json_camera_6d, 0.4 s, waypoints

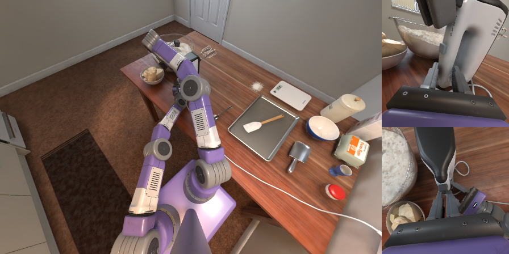R -90 -338 784, 35 15 93, 66 66 -35, 11. L -62 -307 880, 3 -83 55, 100 3 -2, 35. Camera 690, 0 -48 -88
{"right": {"position": [-0.090, -0.338, 0.784], "rotation": [0.664, -0.736, -0.132, 0.662, 0.661, -0.353], "gripper": 0.011}, "left": {"position": [-0.062, -0.307, 0.880], "rotation": [0.003, -0.554, -0.832, 0.999, 0.029, -0.016], "gripper": 0.035}}

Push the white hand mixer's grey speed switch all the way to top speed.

{"right": {"position": [-0.090, -0.338, 0.783], "rotation": [0.661, -0.738, -0.137, 0.662, 0.659, -0.358], "gripper": 0.027}, "left": {"position": [-0.062, -0.307, 0.880], "rotation": [0.002, -0.548, -0.837, 1.000, 0.022, -0.012], "gripper": 0.053}}
